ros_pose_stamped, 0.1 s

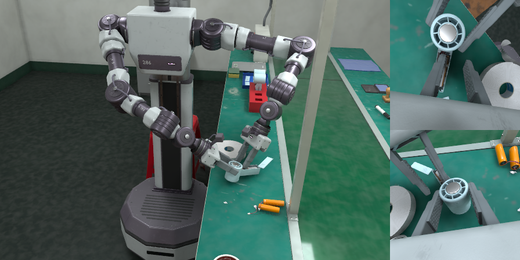R 459 342 802, -12 82 -56, 98 18 6, 51. L 417 361 790, 29 -41 -86, -82 -57 0, 36. Camera 1569 339 1562, -87 -11 -48, -13 99 1
right_pose: {position: {x: 0.4589, y: 0.3418, z: 0.8015}, orientation: {x: -0.553, y: -0.689, z: -0.321, w: 0.342}}
right_gripper: {position: 0.0506}
left_pose: {position: {x: 0.4174, y: 0.3606, z: 0.7903}, orientation: {x: 0.856, y: -0.447, z: 0.232, w: 0.119}}
left_gripper: {position: 0.0360}

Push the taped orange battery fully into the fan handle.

right_pose: {position: {x: 0.4589, y: 0.3415, z: 0.8024}, orientation: {x: -0.552, y: -0.688, z: -0.322, w: 0.345}}
right_gripper: {position: 0.0316}
left_pose: {position: {x: 0.4146, y: 0.3630, z: 0.7883}, orientation: {x: 0.856, y: -0.447, z: 0.230, w: 0.119}}
left_gripper: {position: 0.0370}
